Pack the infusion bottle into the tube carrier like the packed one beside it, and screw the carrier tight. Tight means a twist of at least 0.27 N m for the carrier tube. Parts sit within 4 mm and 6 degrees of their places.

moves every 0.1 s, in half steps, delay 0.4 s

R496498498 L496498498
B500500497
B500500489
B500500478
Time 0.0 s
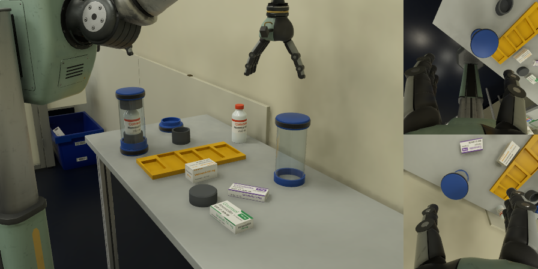C520 R551562555500600500411500545126t500425645i523574647m500574647r477574647e522478487 L425554608500600500589500455126t500576645i523426647m500426647r477426647e353470623

B500500466
B500500456
B500500447
B500500439
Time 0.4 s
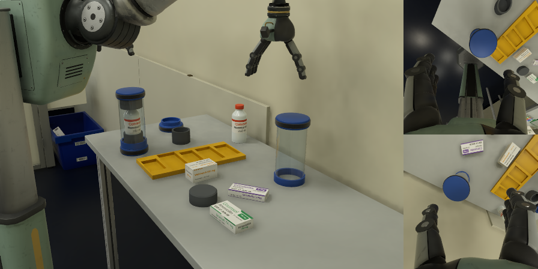C520 R552562551500600500412500547126t500425645i523574647m500574647r477574647e522478485 L427554608500600500588500453126t500576645i523426647m500426647r477426647e355470624

B500500432
B500500428
B500500423
B500500421
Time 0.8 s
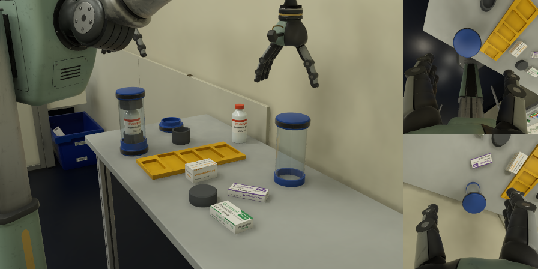C520 R556563527500600500419500559126t500425645i523574647m500574647r477574647e517478469 L441554601500600500581500441126t500576645i523426647m500426647r477426647e369470627

B500500421
B500500423
B500500426
B500500432
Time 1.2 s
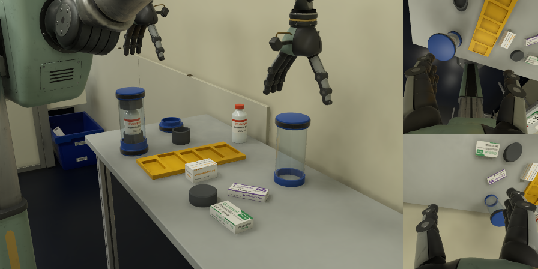C520 R555563490500600500434500575126t500425645i523574647m500574647r477574647e505478442 L459554587500600500566500425126t500576645i523426647m500426647r477426647e394470629

B500500437
B500500446
B500500454
B500500466
